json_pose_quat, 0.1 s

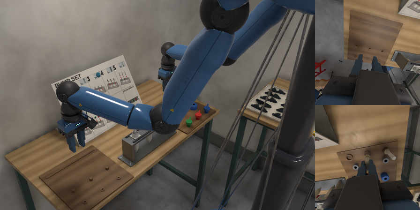R 583 -225 900, 0 0 -100, 0 -100 0, 11. L 481 412 983, 0 0 -100, 0 -100 0, 30. Base. Camera -261 859 1710, 53 -64 -55, -76 -65 2
{"right": {"position": [0.583, -0.225, 0.900], "rotation": [0.000, 1.000, -0.001, 0.001], "gripper": 0.011}, "left": {"position": [0.481, 0.412, 0.983], "rotation": [0.001, 1.000, -0.002, 0.001], "gripper": 0.030}, "base": [0.000, 0.000, 0.000]}

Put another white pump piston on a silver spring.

{"right": {"position": [0.583, -0.224, 0.937], "rotation": [-0.001, 1.000, -0.001, 0.001], "gripper": 0.008}}
